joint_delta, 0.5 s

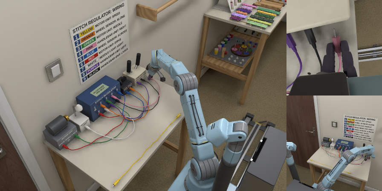R joints 36 40 5 65 -12 71 -55, 627 -340 880, 30 0 -95, -1 -100 0, 12. Torso joints 310. Base. Camera -134 749 1939, 44 -59 -67, -80 -59 -1

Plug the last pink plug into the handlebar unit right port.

R496509500483496509497488 B500500500
